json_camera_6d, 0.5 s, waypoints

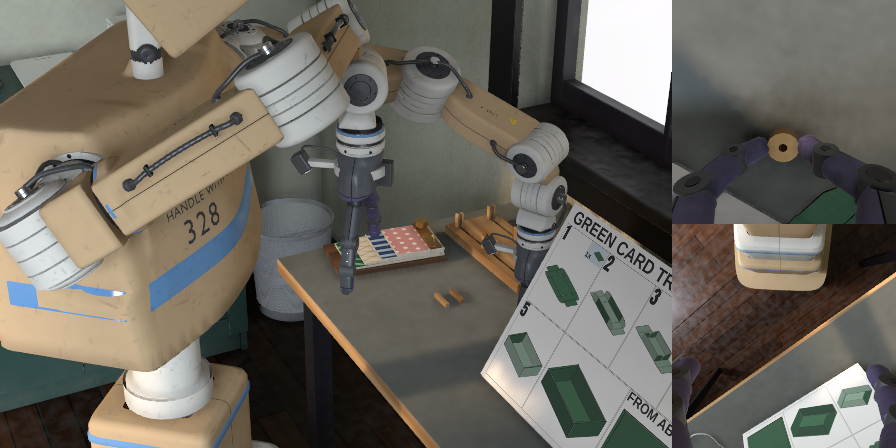R 33 38 1436, 2 89 46, 26 -45 85, 126, tips 0 -74 146, 0 74 147. L 315 159 1827, 2 88 47, 45 -42 79, 21, tips 0 18 147, 0 -19 147. Base. Camera 1015, -2 -89 -46
{"right": {"position": [0.033, 0.038, 1.436], "rotation": [-0.966, -0.104, 0.236, 0.257, -0.452, 0.854], "gripper": 0.126, "thumb": [0.000, -0.074, 0.146], "index": [0.000, 0.074, 0.147]}, "left": {"position": [0.315, 0.159, 1.827], "rotation": [-0.894, -0.196, 0.402, 0.447, -0.424, 0.788], "gripper": 0.021, "thumb": [0.000, 0.018, 0.147], "index": [0.000, -0.019, 0.147]}, "base": [0.000, 0.000, 0.000]}

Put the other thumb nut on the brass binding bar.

{"right": {"position": [0.033, 0.038, 1.435], "rotation": [-0.966, -0.103, 0.236, 0.257, -0.453, 0.854], "gripper": 0.126, "thumb": [0.000, -0.074, 0.146], "index": [0.000, 0.074, 0.147]}, "left": {"position": [0.295, 0.120, 1.845], "rotation": [-0.955, -0.125, 0.270, 0.297, -0.449, 0.843], "gripper": 0.003, "thumb": [0.000, 0.004, 0.140], "index": [0.000, 0.003, 0.138]}, "base": [0.000, 0.000, 0.000]}
